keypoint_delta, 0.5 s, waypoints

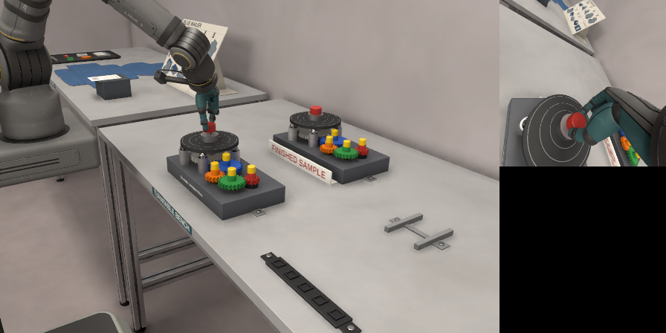R -95 323 1001, 0 100 0, 31 0 95, 15, tips 12 20 104, 13 56 105, 5 38 53. Base. Camera 457, 0 40 92, 100 0 0

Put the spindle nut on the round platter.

R500502501504501512494501484t501511498i502490497m500500500 B499500500
